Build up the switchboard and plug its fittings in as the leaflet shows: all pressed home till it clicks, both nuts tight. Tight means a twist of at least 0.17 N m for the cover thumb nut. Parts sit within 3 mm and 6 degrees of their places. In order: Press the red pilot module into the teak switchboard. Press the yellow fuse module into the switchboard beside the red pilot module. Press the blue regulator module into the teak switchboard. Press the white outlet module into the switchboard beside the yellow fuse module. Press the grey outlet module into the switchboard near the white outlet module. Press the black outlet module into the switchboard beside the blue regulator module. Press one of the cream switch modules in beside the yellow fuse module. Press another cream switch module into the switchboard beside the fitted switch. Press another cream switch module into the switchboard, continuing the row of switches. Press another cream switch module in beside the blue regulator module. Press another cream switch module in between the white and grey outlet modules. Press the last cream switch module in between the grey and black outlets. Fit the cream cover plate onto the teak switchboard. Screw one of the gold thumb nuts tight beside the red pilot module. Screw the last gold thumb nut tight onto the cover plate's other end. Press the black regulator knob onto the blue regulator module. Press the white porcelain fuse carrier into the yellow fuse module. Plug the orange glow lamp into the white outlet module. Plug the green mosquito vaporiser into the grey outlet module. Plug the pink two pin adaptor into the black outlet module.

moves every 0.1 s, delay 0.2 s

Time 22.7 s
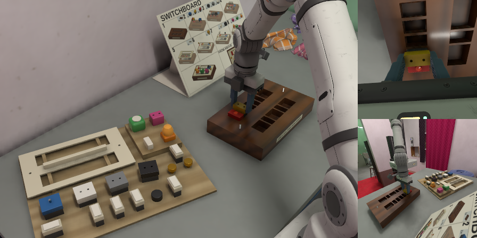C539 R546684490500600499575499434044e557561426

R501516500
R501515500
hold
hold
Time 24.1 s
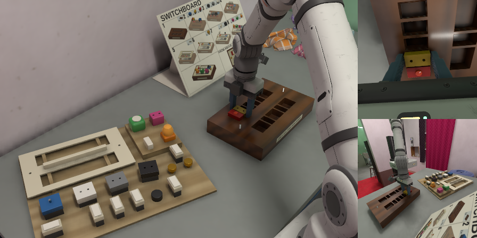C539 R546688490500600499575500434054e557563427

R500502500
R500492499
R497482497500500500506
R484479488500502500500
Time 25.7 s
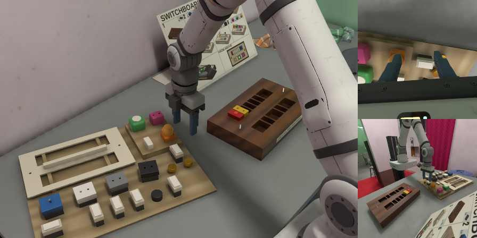C539 R497679457500600500564500423059e529551405

R450506466500504500500
R451505466499504501500
R451504466499504501500
R449504466500505501500
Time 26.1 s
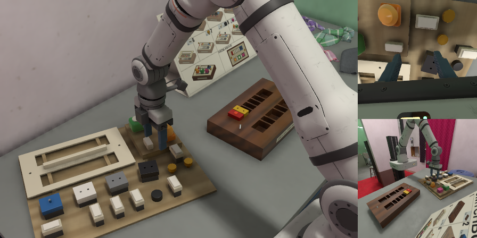C539 R477680443501600500560500420059e518553398

R448504465500505500500
R450504465500504500500
R451504465500504500500
R451505465500505501500
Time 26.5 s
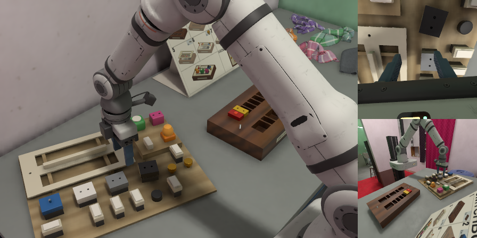C539 R456680429501600500554500416059e507556390

R450507465500505501500
R451508467500504501500
R454508468500504500500
R460510472500503500500
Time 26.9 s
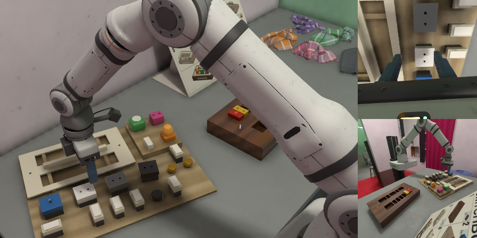C539 R436681415500600500549500413059e497563382

R468513476499503501500
R478515484
R486514491
R493511496500500500500
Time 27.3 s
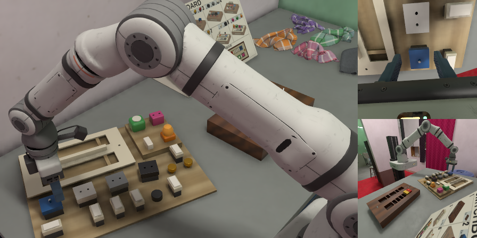C539 R422683405500600500545500411059e490569377

hold
hold
hold
R501511501
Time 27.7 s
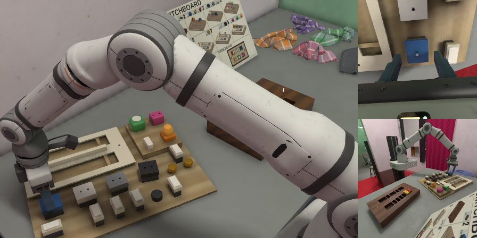C539 R418686402500600500544500410059e488573376

R502517502
R501520502
R500517501
R500512500
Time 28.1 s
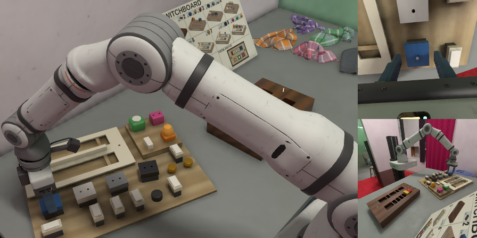C539 R419690403500600500544500410059e487575377

hold
hold
R500503500500500500473
hold
hold
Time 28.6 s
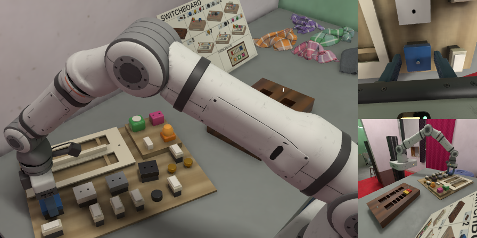C539 R419692403500600500544500410059e486576377

hold
hold
hold
hold
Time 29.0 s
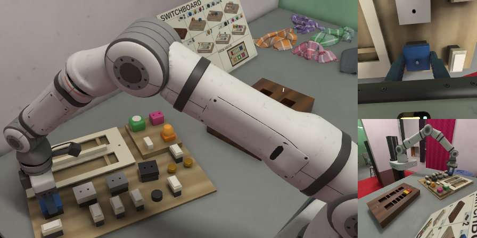C539 R419692403500600500544500410044e486576378

hold
R501492501
R503479503500499500500
R510466508500498500500
R520463513500497500500
R531469522500497500500
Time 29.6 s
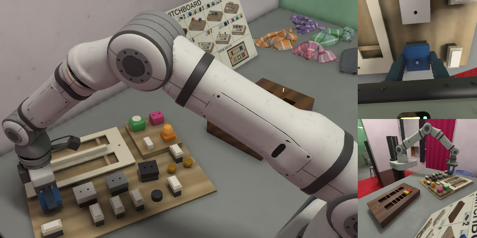C539 R419686404500600500545500411044e488573377

R541479529500497500500
R546491534500497500500
R547497535500496500500
R547501534500496499500
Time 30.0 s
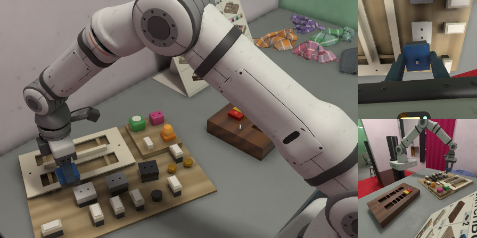C539 R435673415499600500549500413044e500558382

R546502534500497499500
R547503535501497499500
R548504536501497500500
R547504536500496500500
